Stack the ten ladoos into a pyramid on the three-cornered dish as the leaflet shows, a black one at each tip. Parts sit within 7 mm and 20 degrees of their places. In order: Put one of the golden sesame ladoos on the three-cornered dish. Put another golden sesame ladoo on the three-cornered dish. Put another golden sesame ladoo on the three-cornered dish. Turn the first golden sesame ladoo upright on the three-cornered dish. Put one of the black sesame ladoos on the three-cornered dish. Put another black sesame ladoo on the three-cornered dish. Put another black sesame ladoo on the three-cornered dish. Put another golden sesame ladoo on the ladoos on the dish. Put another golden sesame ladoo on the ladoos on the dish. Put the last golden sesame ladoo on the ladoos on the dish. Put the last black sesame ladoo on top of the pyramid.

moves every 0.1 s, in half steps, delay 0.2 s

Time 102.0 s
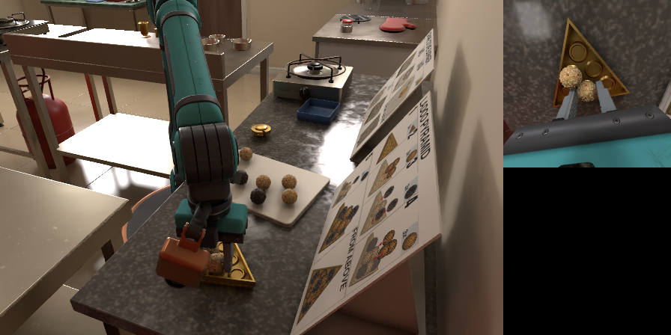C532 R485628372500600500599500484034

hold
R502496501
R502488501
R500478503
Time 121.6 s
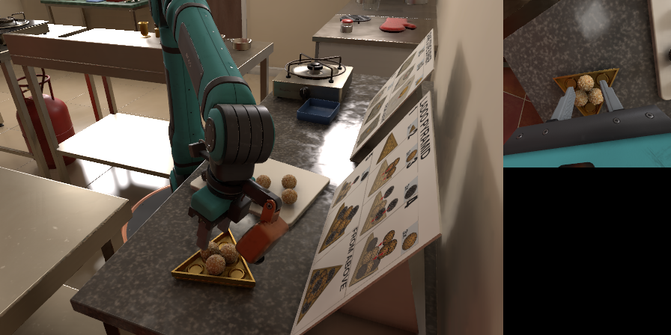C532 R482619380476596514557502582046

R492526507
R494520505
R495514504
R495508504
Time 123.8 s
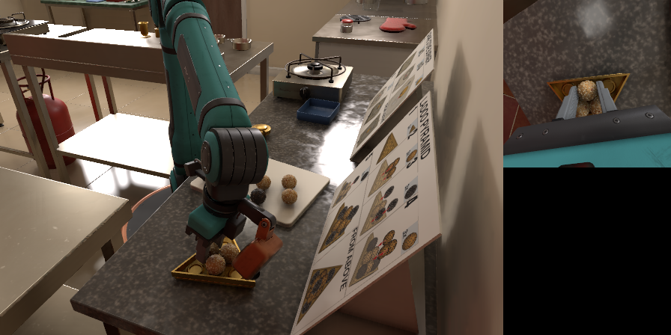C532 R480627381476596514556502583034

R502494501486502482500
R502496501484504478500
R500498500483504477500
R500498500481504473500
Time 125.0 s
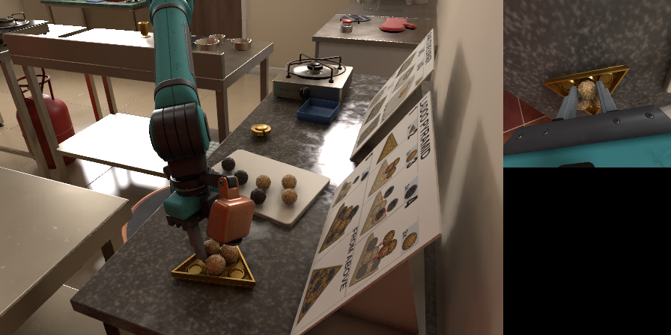C532 R481626380517597484562502579034

R500496503481504473500
R500496500483504477500
R500500500484502478500
R502500501484502481500
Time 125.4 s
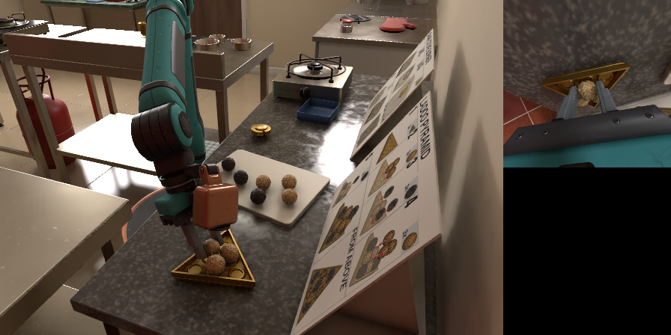C532 R481626380533590472564501577034

R502502501488502483500
R500502500490502487500
hold
hold
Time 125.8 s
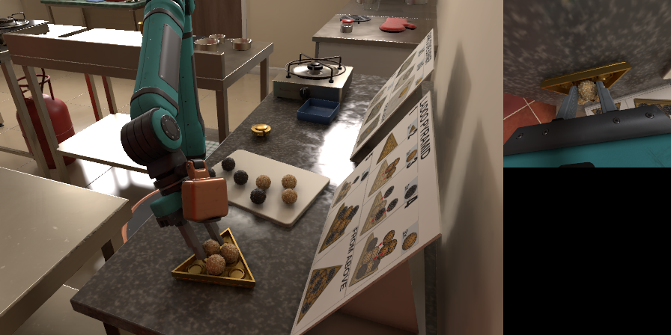C532 R481626380543582463565500576034

hold
hold
R499498504500500500514
R499498504500500500509
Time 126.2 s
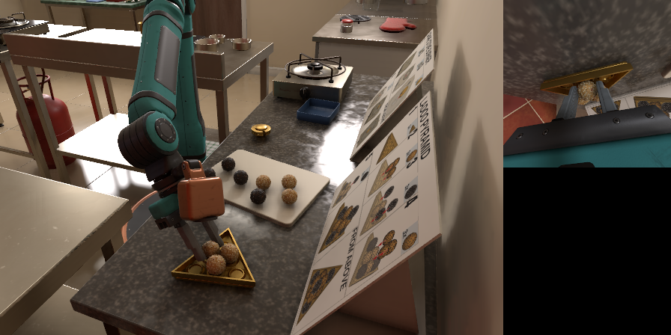C532 R481627380546580461565500576034

hold
R500498503
hold
hold
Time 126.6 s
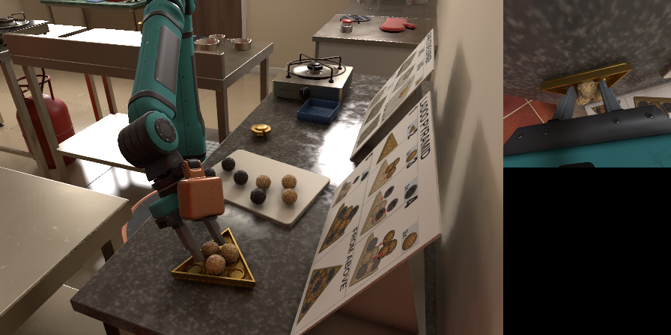C532 R481627380546580461565500576043

hold
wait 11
R499498502502500504500
R499498502504500508500
R500498503508498513500
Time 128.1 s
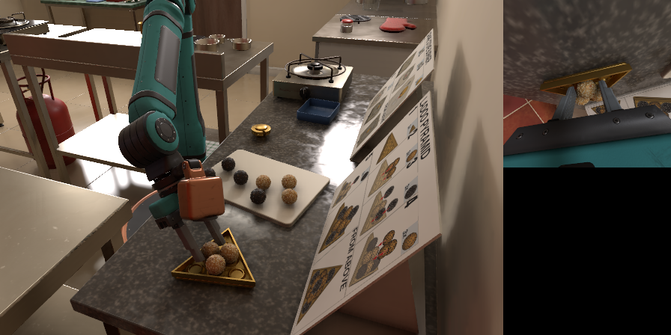C532 R481627380545580461565500576043

R500496503510498517500
R499496502512498521500
R496498502512498524500
R496498502512498527500
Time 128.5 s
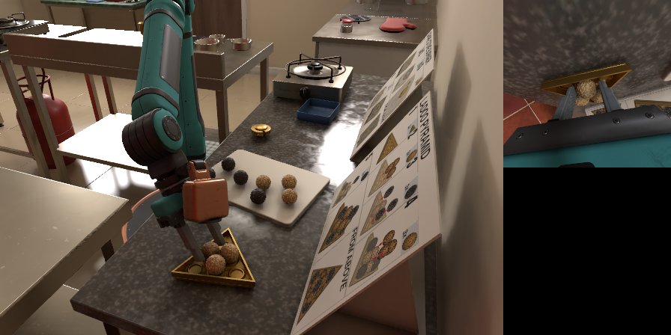C532 R481627380540584464565501576043

R498498503514496528500
R498498503515496529500
R498498503517496530500
R498498503516496532500
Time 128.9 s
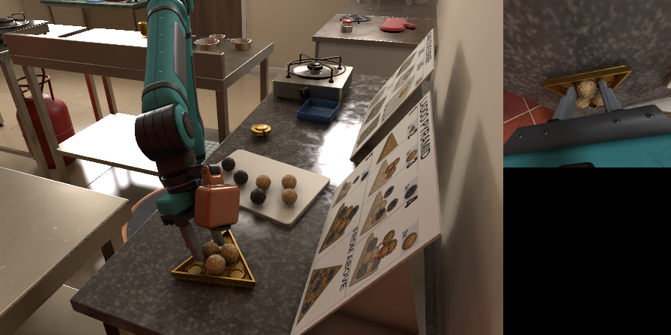C532 R481627380527592472563505577043

R498498503516496532500
R499498502516496532500
R497500500517498530500
R499498502515498529500
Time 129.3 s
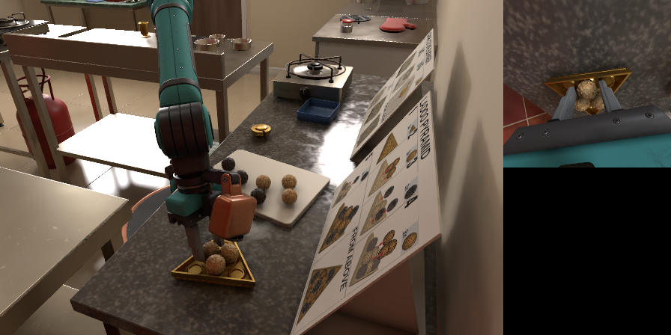C532 R480627381510598481560509580043

R498498503513498525500
R498498503512496524500
R498498503512498521500
R498500503510498517500
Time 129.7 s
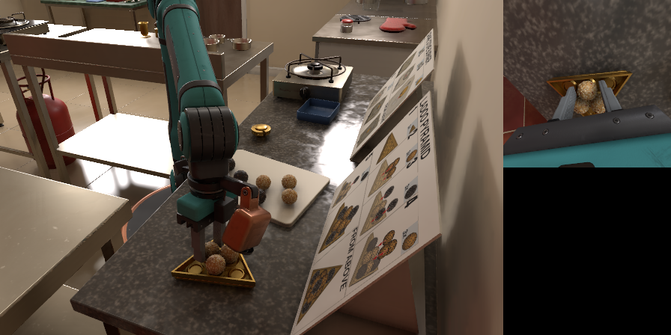C532 R480627381493599491557512582043

R499500502508498513500
R499498502504498508500
hold
hold
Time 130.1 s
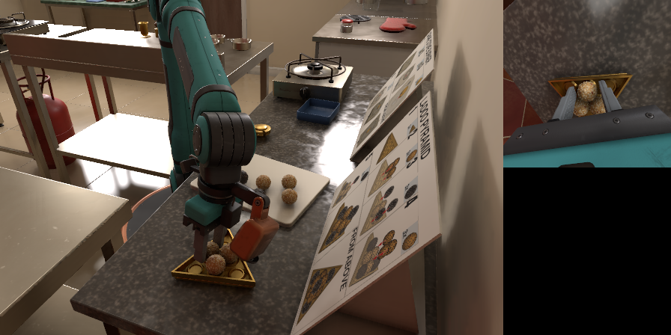C532 R480627381482598496554513583043

hold
R499498502500500500496
hold
R499498502500500500496
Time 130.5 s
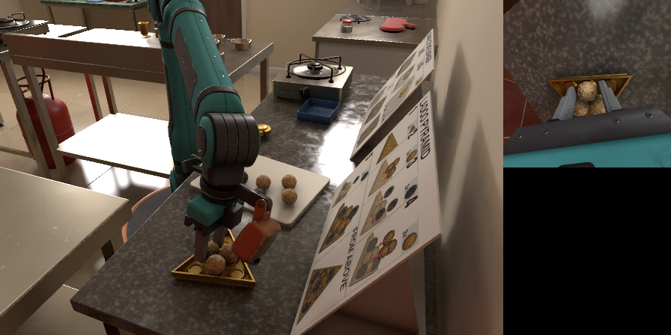C532 R480627381480598497554513583043

hold
R500498503500500500496
hold
hold
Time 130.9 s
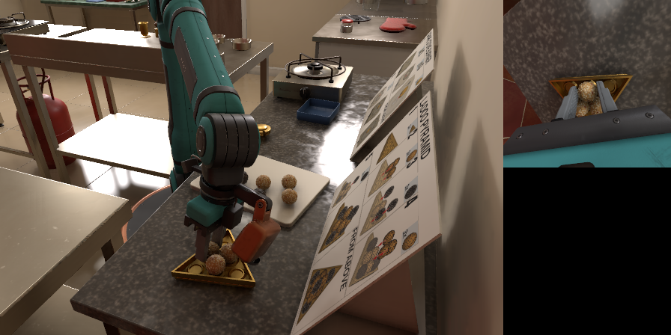C532 R480627381480598497553513583034

hold
R499496502500500500496
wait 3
R500496500498502496500
R500494500496502489500
R502494501495504484500
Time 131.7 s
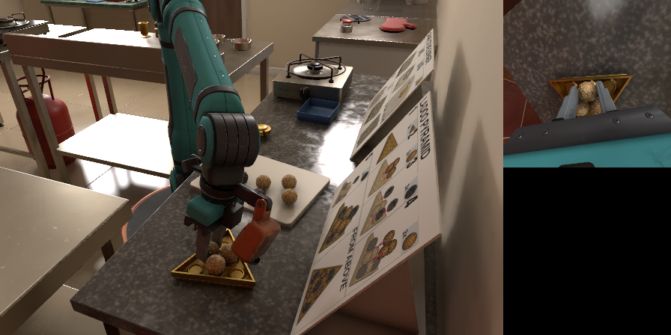C532 R480627381480598497554513583034

R500494503494504478500
R500496503492506474500
R502498501490506470500
R502498501490508467500
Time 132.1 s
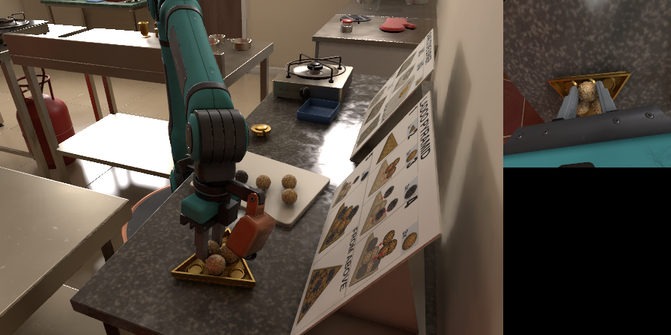C532 R480627381490599495557510582034

R502498501488508466500
R502498501488508466500
R502498501490506467500
R502498501490506470500
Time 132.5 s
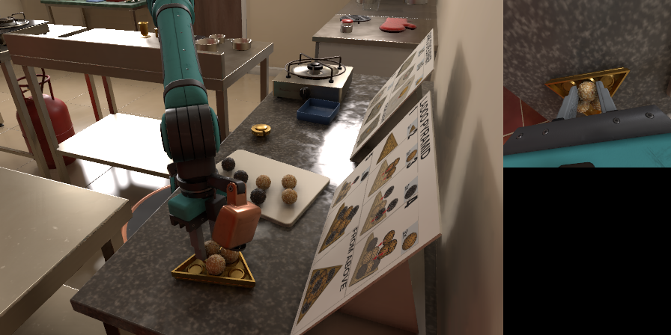C532 R480627381509599489561503579034

R502498501491506473500
R502500501493504477500
R502504501493504482500
hold
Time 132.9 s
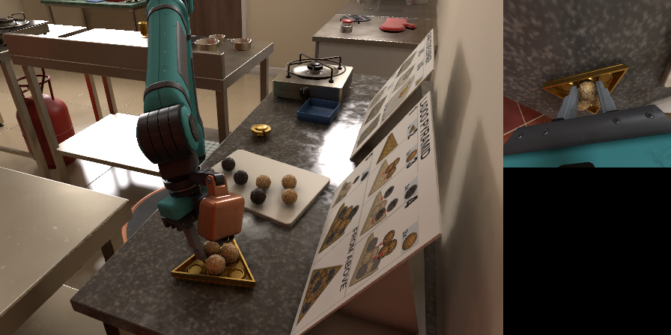C532 R481627381526595483564497576034

hold
hold
R499498502501500498500
hold
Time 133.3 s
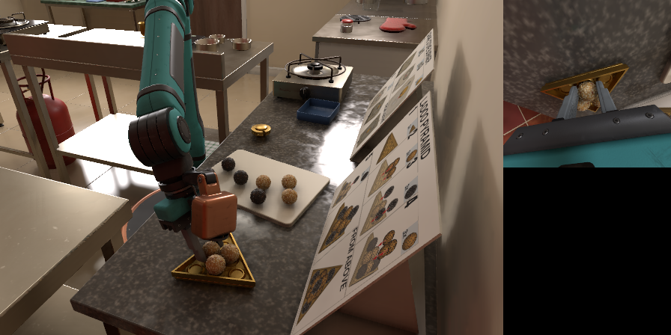C532 R481628381531593480565494576034

hold
R500498503500500500514
R500498503500500500510
R500500503
